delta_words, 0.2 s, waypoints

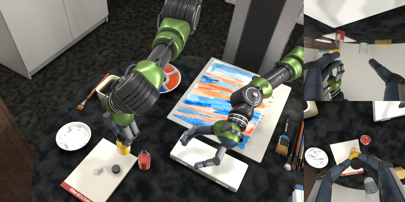R -87 669 461, 0 100 0, 79 0 -62, 17, tips 0 -15 145, 12 17 146, -12 21 147. L 118 719 435, -88 34 -34, 36 0 -93, 69, tips 0 44 145, 12 -42 147, -12 -43 146. Camera 835, 0 75 66, 100 0 0

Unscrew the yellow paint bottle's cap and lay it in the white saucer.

R right 60 near 40 cw 1 close 14t500513495i500489496m500486496 L up 1 tipaway 0 open 1t500500500i500499500m500500500
